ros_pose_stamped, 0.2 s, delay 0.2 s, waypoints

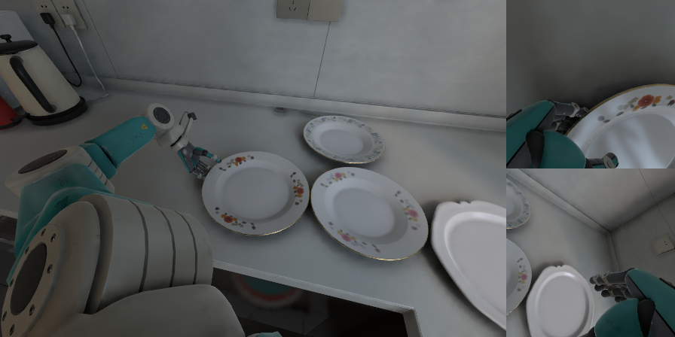R 395 46 290, 0 0 -100, 100 0 0, 63, tips 10 -8 81, 14 69 82, 3 70 83, -8 70 80, -19 69 68. L 207 424 43, 69 -68 -26, 16 -20 97, 38, tips 10 -14 82, 14 -62 83, 3 -60 83, -8 -61 80, -18 -66 69. Head 58 45. Camera 91 72 395, 37 60 -71, 85 -53 0
right_pose: {position: {x: 0.3949, y: 0.0460, z: 0.2896}, orientation: {x: -0.706, y: -0.708, z: 0.002, w: 0.000}}
right_gripper: {position: 0.0634}
right_thumb: {thumb_x: 0.0098, thumb_y: -0.0076, thumb_z: 0.0813}
right_index: {index_x: 0.0139, index_y: 0.0694, index_z: 0.0821}
right_middle: {middle_x: 0.0026, middle_y: 0.0698, middle_z: 0.0827}
right_ring: {ring_x: -0.0083, ring_y: 0.0701, ring_z: 0.0803}
right_little: {little_x: -0.0186, little_y: 0.0686, little_z: 0.0676}
left_pose: {position: {x: 0.2074, y: 0.4239, z: 0.0433}, orientation: {x: 0.736, y: 0.294, z: 0.244, w: 0.558}}
left_gripper: {position: 0.0375}
left_thumb: {thumb_x: 0.0100, thumb_y: -0.0139, thumb_z: 0.0818}
left_index: {index_x: 0.0136, index_y: -0.0624, index_z: 0.0834}
left_middle: {middle_x: 0.0026, middle_y: -0.0602, middle_z: 0.0828}
left_ring: {ring_x: -0.0081, ring_y: -0.0608, ring_z: 0.0800}
left_little: {little_x: -0.0179, little_y: -0.0659, little_z: 0.0690}
head: {pan: 1.011, tilt: 0.785}

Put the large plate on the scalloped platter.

right_pose: {position: {x: 0.3946, y: 0.0459, z: 0.2896}, orientation: {x: -0.706, y: -0.708, z: 0.001, w: 0.000}}
left_pose: {position: {x: 0.2072, y: 0.4240, z: 0.0373}, orientation: {x: 0.755, y: 0.299, z: 0.242, w: 0.531}}
left_gripper: {position: 0.0001}
left_thumb: {thumb_x: 0.0123, thumb_y: -0.0325, thumb_z: 0.0720}
left_index: {index_x: 0.0138, index_y: -0.0370, index_z: 0.0788}
left_middle: {middle_x: 0.0025, middle_y: -0.0405, middle_z: 0.0804}
left_ring: {ring_x: -0.0081, ring_y: -0.0488, ring_z: 0.0801}
left_little: {little_x: -0.0180, little_y: -0.0549, little_z: 0.0716}
